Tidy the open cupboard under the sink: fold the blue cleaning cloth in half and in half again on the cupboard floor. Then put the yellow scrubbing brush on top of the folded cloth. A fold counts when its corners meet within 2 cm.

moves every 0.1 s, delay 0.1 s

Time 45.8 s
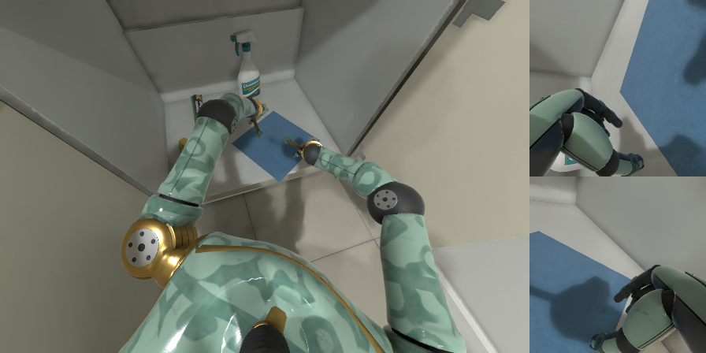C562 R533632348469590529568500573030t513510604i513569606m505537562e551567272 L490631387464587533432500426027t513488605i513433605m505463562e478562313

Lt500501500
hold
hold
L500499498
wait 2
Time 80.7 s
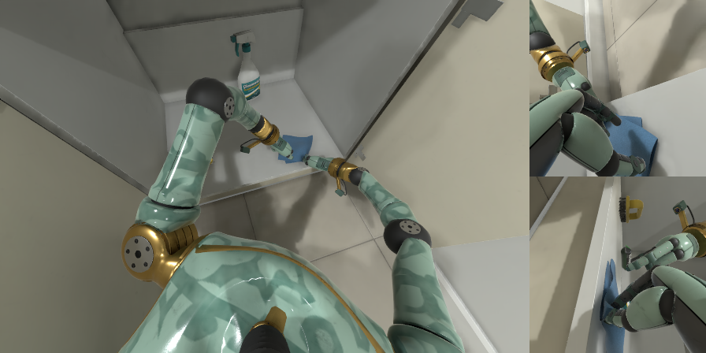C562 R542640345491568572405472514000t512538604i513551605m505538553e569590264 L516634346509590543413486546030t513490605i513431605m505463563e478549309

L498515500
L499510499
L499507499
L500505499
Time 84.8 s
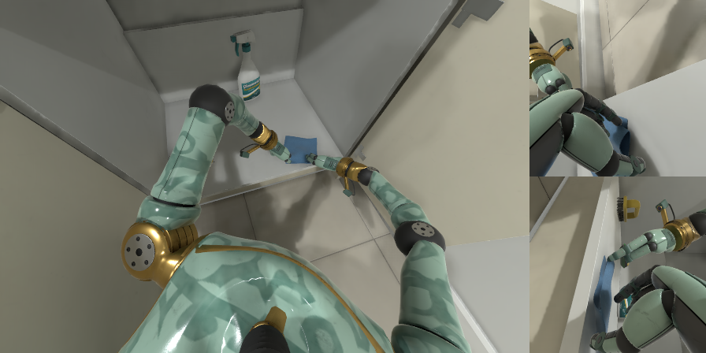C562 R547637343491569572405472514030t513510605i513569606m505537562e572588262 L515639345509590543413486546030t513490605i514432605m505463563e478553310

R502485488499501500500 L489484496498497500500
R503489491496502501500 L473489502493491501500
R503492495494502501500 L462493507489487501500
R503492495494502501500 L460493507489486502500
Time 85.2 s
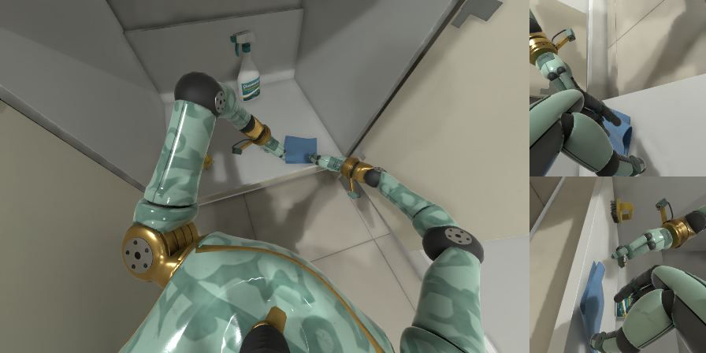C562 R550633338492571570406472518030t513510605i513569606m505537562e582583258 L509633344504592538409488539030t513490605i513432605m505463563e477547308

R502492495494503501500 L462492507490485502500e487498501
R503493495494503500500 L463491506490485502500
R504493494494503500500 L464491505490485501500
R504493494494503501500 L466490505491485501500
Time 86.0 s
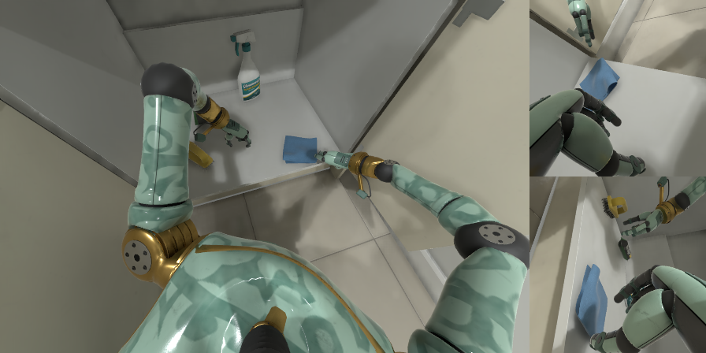C562 R552626334497583556408476532030t513510605i513569606m505537562e583568257 L474624349491599506401491494030t513490605i513432605m505463563e464543309

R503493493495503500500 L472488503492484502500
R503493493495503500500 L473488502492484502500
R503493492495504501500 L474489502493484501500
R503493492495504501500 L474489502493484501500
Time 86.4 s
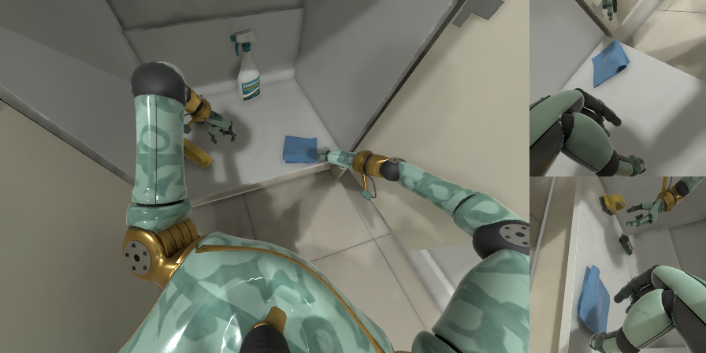C562 R553623331500587550410478538030t513510605i513569606m505537562e583564256 L463619350489599493404488474030t513490605i513432605m505463563e462543309

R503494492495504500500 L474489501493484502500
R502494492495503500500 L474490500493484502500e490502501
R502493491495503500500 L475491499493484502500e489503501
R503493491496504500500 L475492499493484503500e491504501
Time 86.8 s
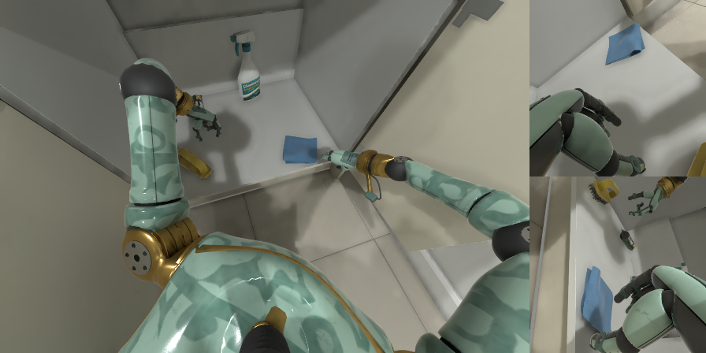C562 R554621327502590543412481544030t513510605i513569606m505537562e583558255 L452615350491597479414482453030t513490605i513432605m505463563e457544309

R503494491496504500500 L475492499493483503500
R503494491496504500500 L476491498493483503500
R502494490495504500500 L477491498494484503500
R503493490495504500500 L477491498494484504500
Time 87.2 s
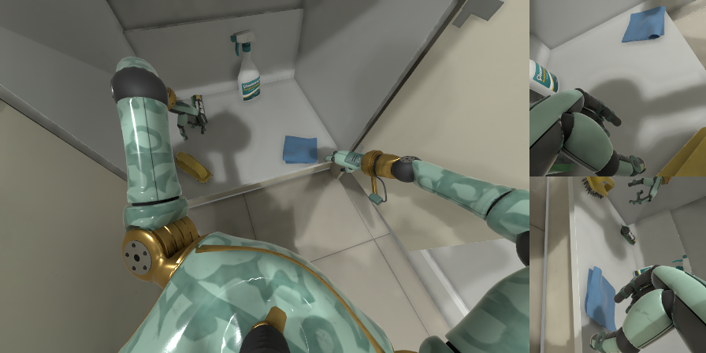C562 R555618323504593537416484551030t513510605i513569606m505537562e583552253 L441611350494594467429473435030t513490605i513432605m505463563e453545309

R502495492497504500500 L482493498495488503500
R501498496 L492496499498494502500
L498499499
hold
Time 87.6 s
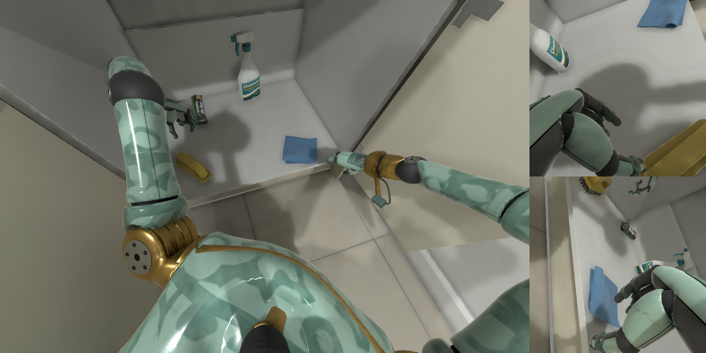C562 R556616321506594533418486555030t513510605i513569606m505537562e582548251 L435609349496592461441466427030t513490605i513432605m505463563e451546309

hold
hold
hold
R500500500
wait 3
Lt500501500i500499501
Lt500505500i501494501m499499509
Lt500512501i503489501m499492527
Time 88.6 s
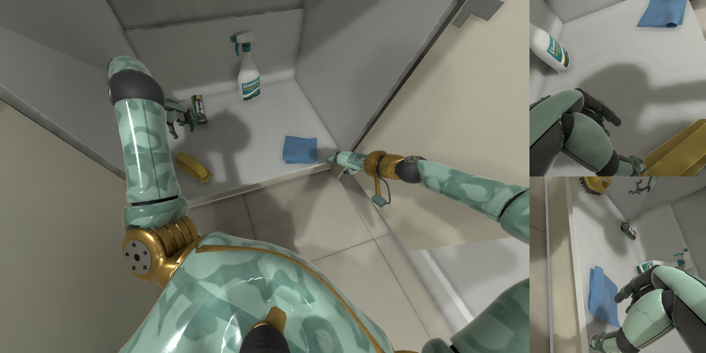C562 R556616321506594533418486555030t513510605i513569606m505537562e582548251 L435609349496592461440467427032t513491605i513429606m505463565e451546309

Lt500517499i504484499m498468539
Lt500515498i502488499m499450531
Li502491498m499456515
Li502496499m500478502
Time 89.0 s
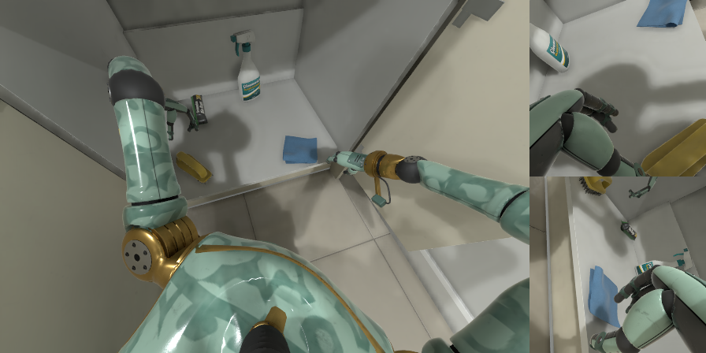C562 R556616321506594533418486555030t513510605i513569606m505537562e582548251 L435609349496592461440467427075t513508604i516414605m503426605e451546309

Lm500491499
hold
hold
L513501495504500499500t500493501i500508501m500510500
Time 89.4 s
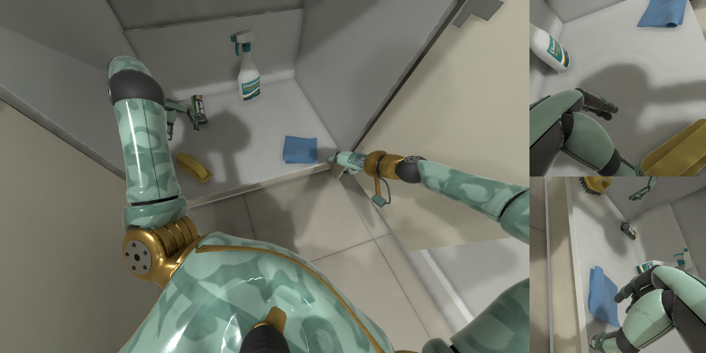C562 R556616321506594533418486555030t513510605i513569606m505537562e582548251 L435609349496592461440467427081t513510603i518411604m503411605e451546309

L524503490509500498500t500489501i500512501m500513500
L524503487512498498500t500486501i500513500m500512500
L518503486513496498500t500495500i500502500m500501500
L512504484514496500500t500494500i500502500m500502500
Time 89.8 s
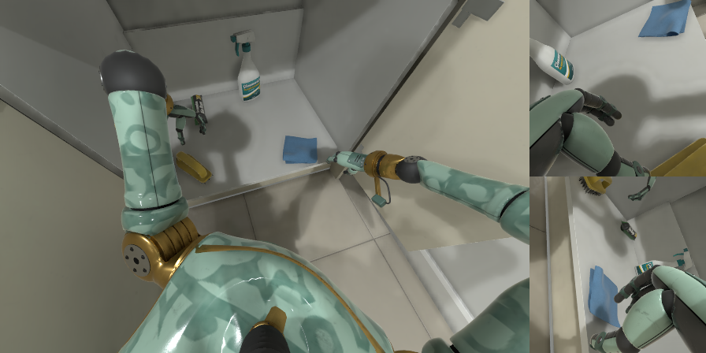C562 R556616321506594533418486555030t513510605i513569606m505537562e582548251 L444610346499597475441479422062t513498605i518424605m503423605e457538305

L507505484515496504500t500497500i500504500m500504500e495478478
L501505485514497508500t500496500i500504500
L497504486511498511500t500499500i499500500m500501500
L493504488508500514500t500493500i500503500m500502500e502491488
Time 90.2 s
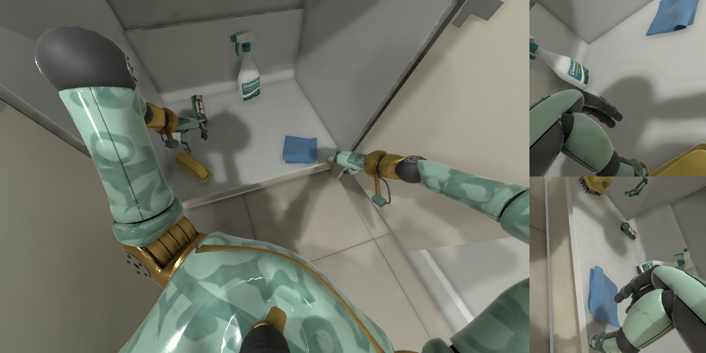C562 R556616321506594533418486555030t513510605i513569606m505537562e582548251 L445613340492600496447492416055t513494605i518427605m503426605e455528296

L490503490506501517500t500499500i500502500e510495495
L488502491504501518500t500496500i500503500m500502500e516497499
L487502492503501517500t500502500i500500499
L487502493501502517500i500499500
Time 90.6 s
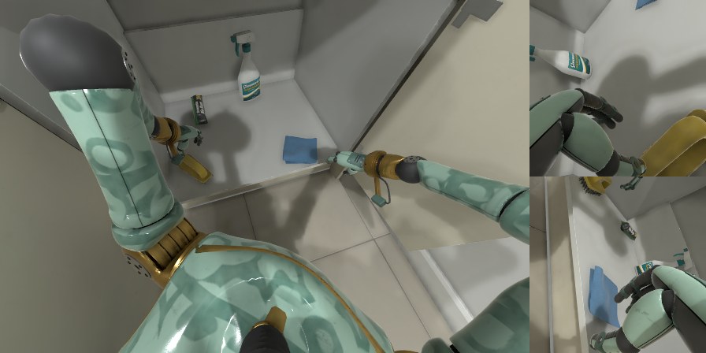C562 R556617321506594533418486555030t513510605i513569606m505537562e582548252 L439614336465594505449485415050t513491605i518429605m503428605e461525292

L487501494500502517500i500499500
L492500496500501511500
hold
hold
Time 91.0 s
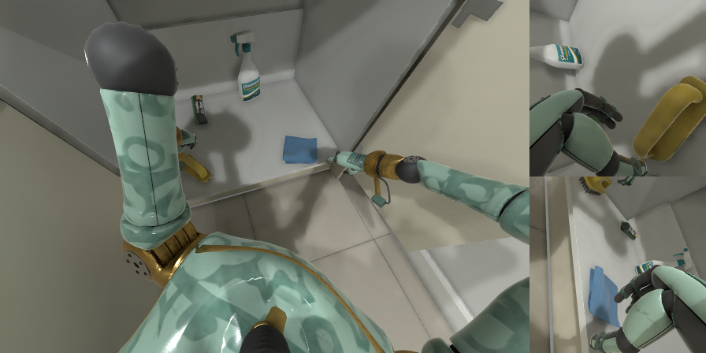C562 R556617321506594533418486555030t513510605i513569606m505537562e581548252 L435614334450587505451477416052t513493605i518428605m503428605e468527294

hold
L504508499500499500500t500496500i500505500m500505500
L506516498500498500500
L505518498t500496500i500505500m500505500
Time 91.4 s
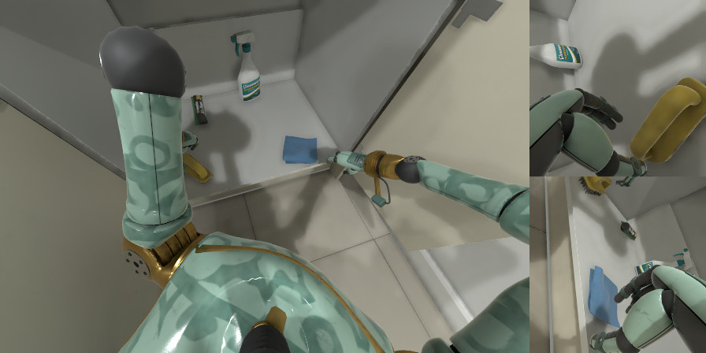C562 R556617321506594533418486555030t513510605i513569606m505537562e582548252 L436617334450587505452477416048t513491605i518431605m503431605e470528295

L502515499t500499500i500501500m500501500
L501514500t500494500i500504500m500502500
L500512500t500499500i500501500m500501500
L500507499t500494499i500505499m500503499
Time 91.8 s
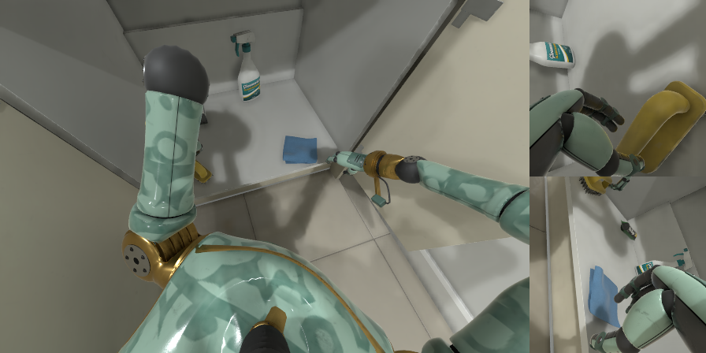C562 R556617321506594533418486555030t513510605i513569606m505537562e581548252 L437623334450587504452476415040t513487605i518435605m504434605e474534301

Lt500501500i500499500m500501500
Li500499500
Lm500499500
L500500500t500496500i500504500m500504500
Lt500494500
Li500504500m500504500
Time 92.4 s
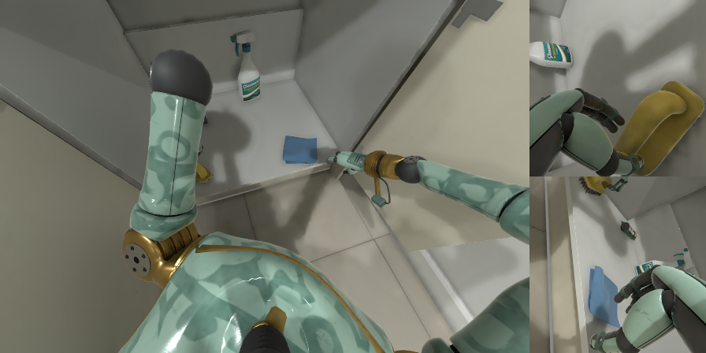C562 R556617321506594533418486555030t513510605i513569606m505537562e582548251 L437625334450587504452477415038t513486605i518436605m504436605e474536302

Lt500495500i500504500m500505500
Lt500501499i500504500
Li500504500m500504500
Lt500502500i500504500m500505500
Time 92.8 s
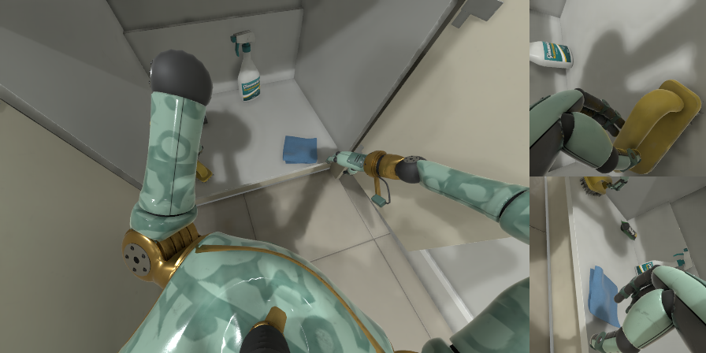C562 R556617321506594533418486555030t513510605i513569606m505537562e582548252 L437625334450587504452477415027t513481605i517441605m504442605e474536302

Li500504500
Li500504500m500505500
Li500504500m500505500
Li500505500m500501500
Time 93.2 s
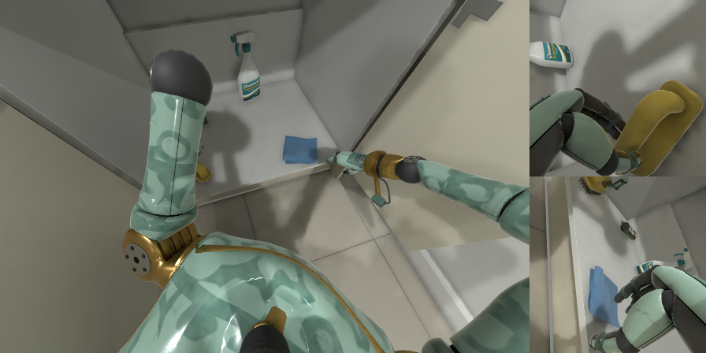C562 R556617321506594533418486555030t513510605i513569606m505537562e582548251 L437625334450587504452477415025t513484605i517446605m504446605e474536302

Li500505500m500499500
Lt500494499i500501499m500502499
Lt501488498i500504498m500504499
Lt501483496i500507497m500506498
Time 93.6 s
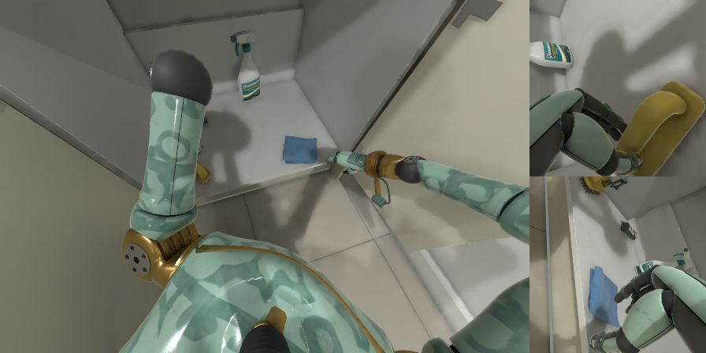C562 R556617321506594533418486555030t513510605i513569606m505537562e581548252 L437625334450587504452477415024t513484605i518449606m504447605e474536302

hold
Li499509497m500506498
hold
hold
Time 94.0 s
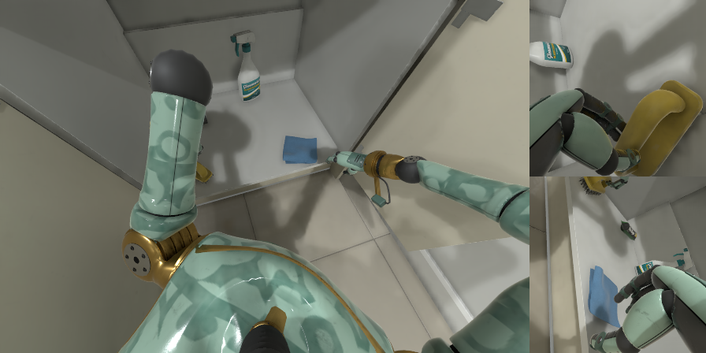C562 R556617321506594533418486555030t513510605i513569606m505537562e581548252 L437625334450587504452477415020t512481604i518448605m503448605e474536302

L500496499
L501492499500501500500
L508487501501508500500
L517484503501515500500
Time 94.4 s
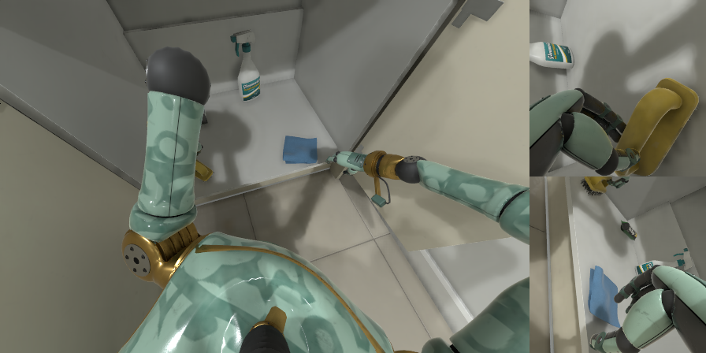C562 R556617321506594533418486555030t513510605i513569606m505537562e582548251 L437623334450587504452476416019t513480604i517448605m503449605e474534301

L527482505500518500500
L534482506500519500500
L537485507500519500500
L538488508500519500500
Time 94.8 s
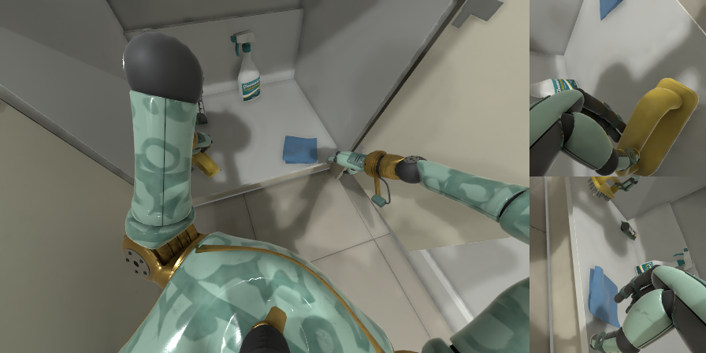C562 R556617321506594533418486555030t513510605i513569606m505537562e582548251 L448616336453586517432477431019t513480604i517448605m503449605e475528293

L539490509500519499500
L540491509500519499500
L540493508500520500500
L540494508500519500500
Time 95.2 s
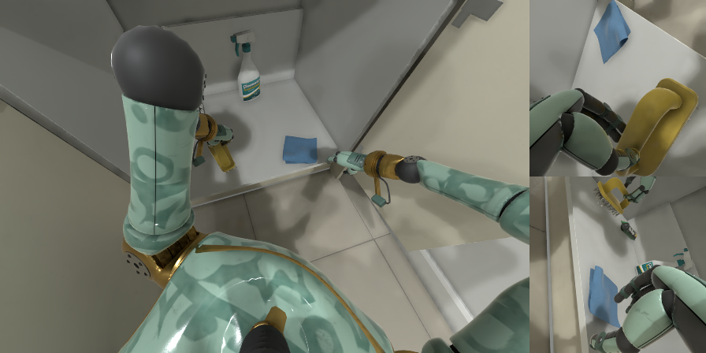C562 R556617321506594533418486555030t513510605i513569606m505537562e581548251 L466611341460587530415477453019t513480604i517448605m503449605e478525288

L540495509500519499500
L540496509500519499500
L539498508500519499500
L539499508500519500500
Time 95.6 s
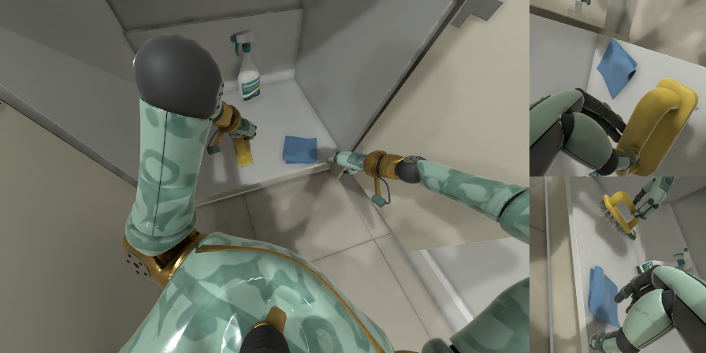C562 R556617321506594533418486555030t513510605i513569606m505537562e581548251 L484609345470587540405476480019t513480604i517448605m503449605e482527288

L540499509500519500500
L540500509501519499500
L539501509501519499500
L539502509500519499500
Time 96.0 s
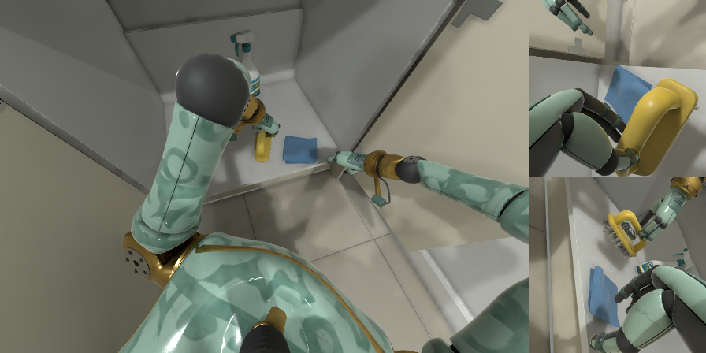C562 R556617321506594533418486555030t513510605i513569606m505537562e581548251 L501609349482587547403476508019t513480604i517448605m503449605e487532291

L539503510500519499500
L539505510501519499500
L538507509501519499500
L537508509500519499500
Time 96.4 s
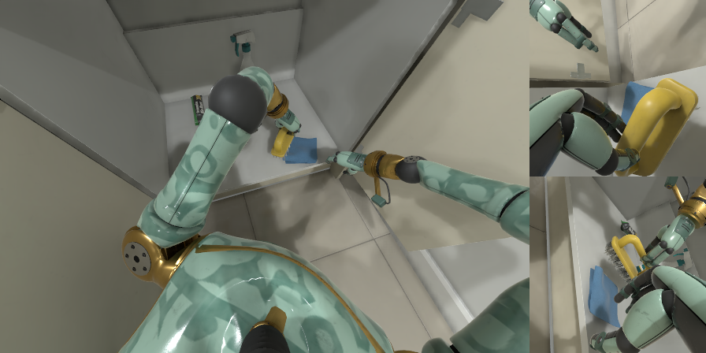C562 R556617321506594533418486555030t513510605i513569606m505537562e581548251 L519611354496587550410476535019t513480604i517448605m503449605e492541296

L531509508500519499500
L522509506501518500500t500488498i500509497
L511505503501511500500
hold
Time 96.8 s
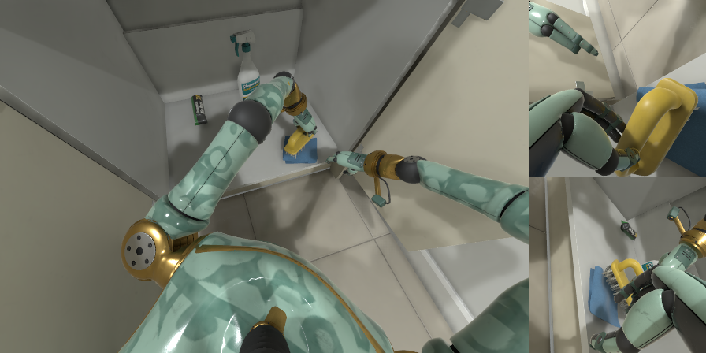C562 R556617321506594533418486555030t513510605i513569606m505537562e581548251 L533615357510587548423476559019t513480604i517448605m503449605e493556304

hold
hold
hold
L499499499500500499500
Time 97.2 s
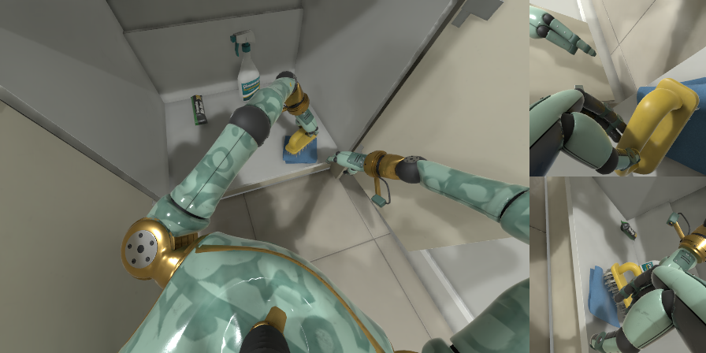C562 R556616321506594533418486555030t513510605i513569606m505537562e581548251 L534616358512587548425476562019t512480605i517449605m503450605e493558305

L498503499
L497509499
L497512499
L498511499
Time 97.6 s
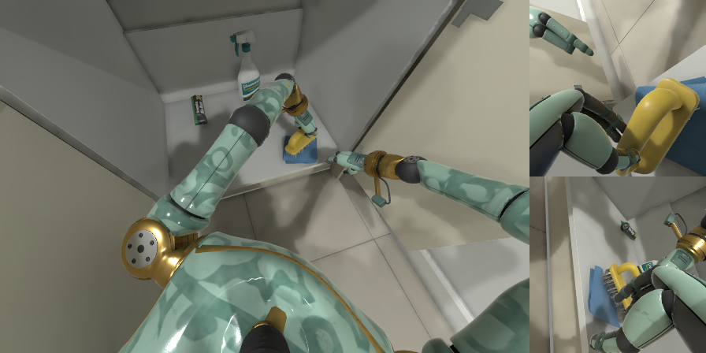C562 R556617321506594533418486555030t513510605i513569606m505537562e581548251 L534617358513587548425477562019t512480605i517449605m503450605e493559305

L499509499
L499506499
L499505499
L499504498
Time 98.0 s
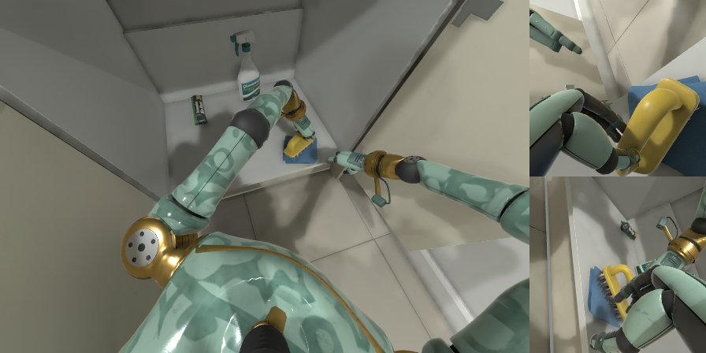C562 R556617321506594533418486555030t513510605i513569606m505537562e581548251 L534622358513587548425477562019t512480605i517449605m503450605e493561306

L499502498
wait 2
Lt500493499i500504499m500503499
L499500499t501500500i500501500m500501500
Lt500501500i500498500m500498500
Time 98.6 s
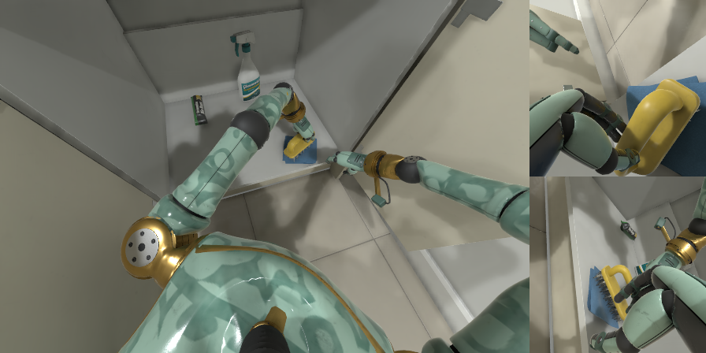C562 R556617321506594533418486555030t513510605i513569606m505537562e581548251 L534623358513587548425477562020t512481605i517448605m503449605e493561306

Lt500502500i500497500m500497500
Lt500503500i500496500m500496500
Lt500507500i500490500m500488500
L500499499t501514500i500483500m500486500
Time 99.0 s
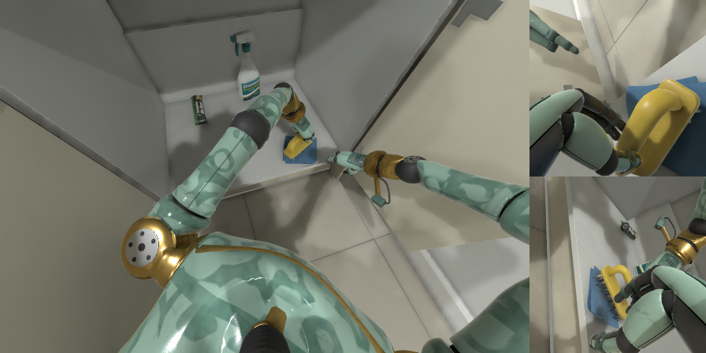C562 R556617321506594533418486555030t513510605i513569606m505537562e581548251 L534623358513587548425477562027t512484605i517444605m503445605e493561306

L500498499t501514500i500482500m500483500
L499495499t501508500m500487500
L499490499
L499482499
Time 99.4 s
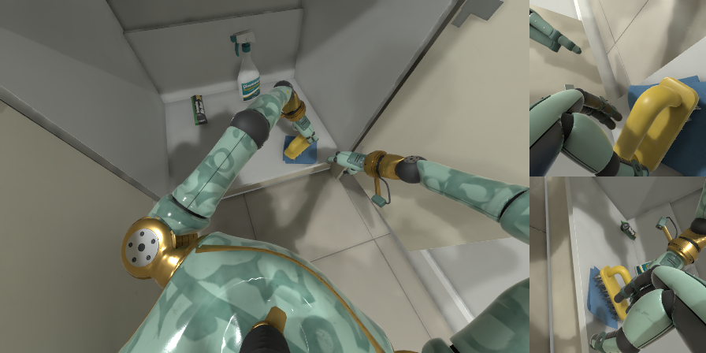C562 R556617321506594533418486555030t513510605i513569606m505537562e581548251 L534621358513587548425477562058t513497605i517426605m503427606e493561306

L498475498
L493474493
L486475488
L477474482
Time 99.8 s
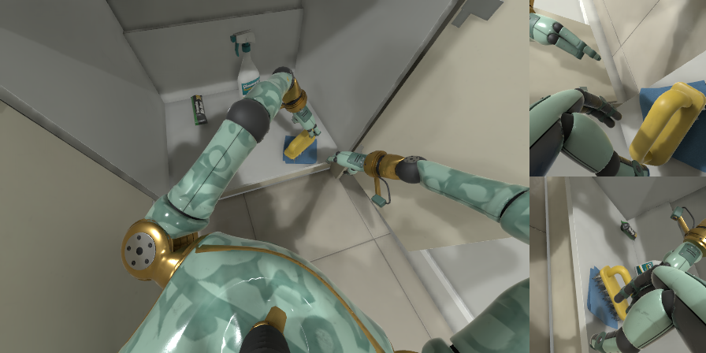C562 R556617321506594533418486555030t513510605i513569606m505537562e581548251 L532611356513587548425477562060t513497605i517425605m503425606e493554303

L469473475
L465474472e487460476
L465476472e484466477
L470481476
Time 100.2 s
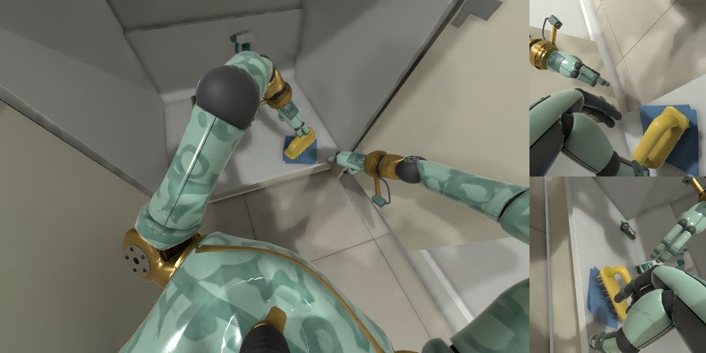C562 R556617321506594533418485555030t513510605i513569606m505537562e581548251 L516598344513586549425477561060t513497605i517425605m503425606e487532291

L477486481
L487492489
hold
L499500500
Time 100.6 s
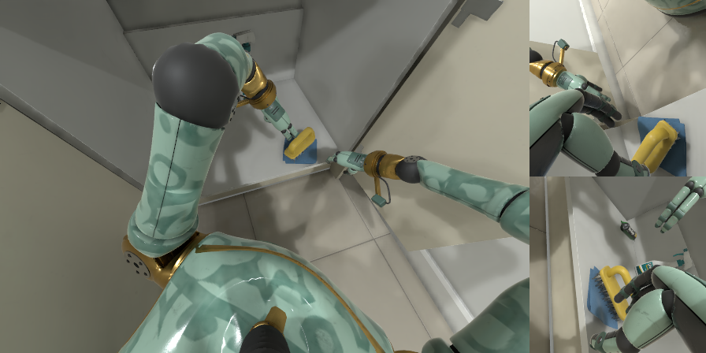C562 R556616321506594533418486555030t513510605i513569606m505537562e581548252 L510594339513586548425477562060t513497605i517425605m503425606e485527286

hold
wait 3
L499500500
hold
hold
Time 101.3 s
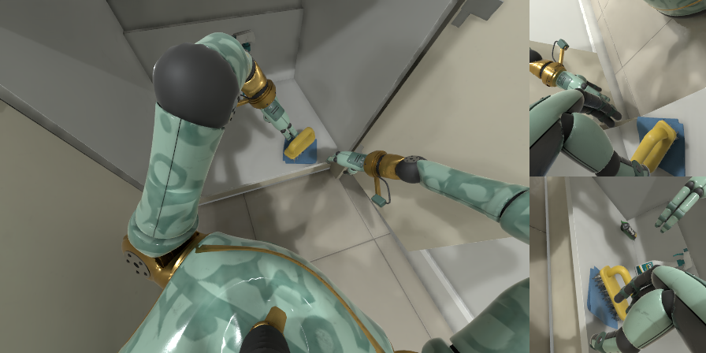C562 R556616321506594533418486555030t513510605i513569606m505537562e581548251 L510594340513587548425477562060t513497605i517425605m503425606e485527286

hold
hold
hold
hold
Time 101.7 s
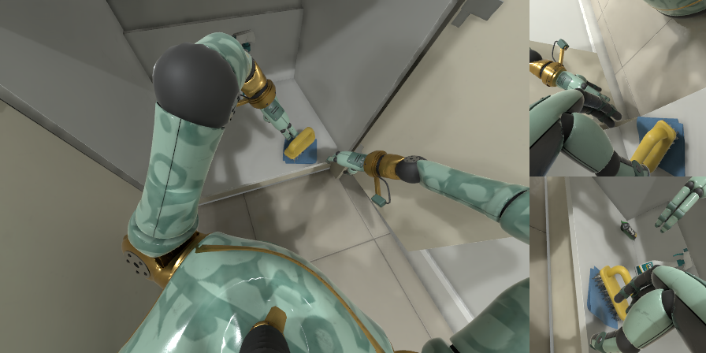C562 R556616321506594533418486555030t513510605i513569606m505537562e581548251 L510594340513587548425477562060t513497605i517425605m503425606e485527286

hold
hold
hold
hold
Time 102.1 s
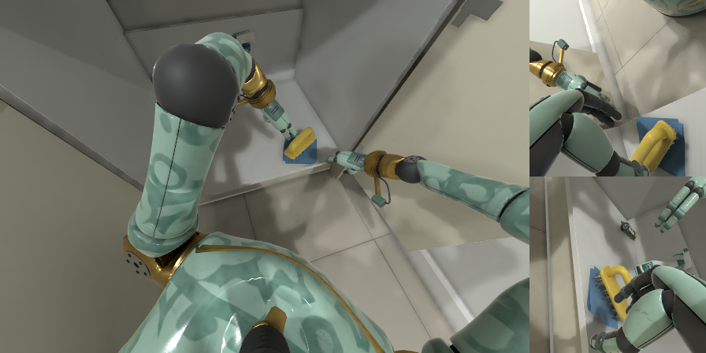C562 R556616321506594533418486555030t513510605i513569606m505537562e581548251 L510594340513587548425477562060t513497605i517425605m503425606e485527286

done
